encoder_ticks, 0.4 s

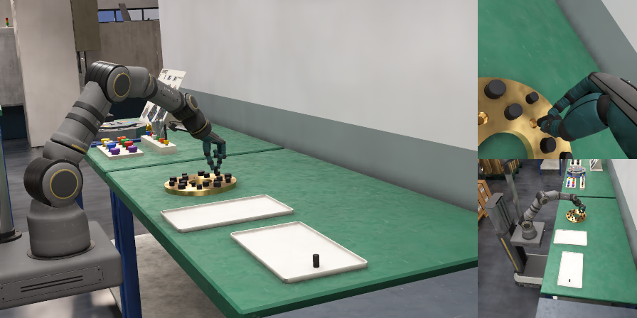R joints -19 32 18 84 -36 33 39, 547 289 55, 1 0 -100, 96 29 1, 1, tips 13 29 105, 13 48 106, 6 37 56. Torso joints 475. Base. Camera -62 -1412 441, 37 91 -20, 92 -38 -5
1834,2415,2257,3002,1643,2422,2490,1,13,29,105,13,48,106,6,37,56,475,0,0,2048

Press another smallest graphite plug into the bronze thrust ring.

1825,2435,2248,3002,1635,2406,2504,1,14,36,103,14,41,103,6,37,56,475,0,0,2048
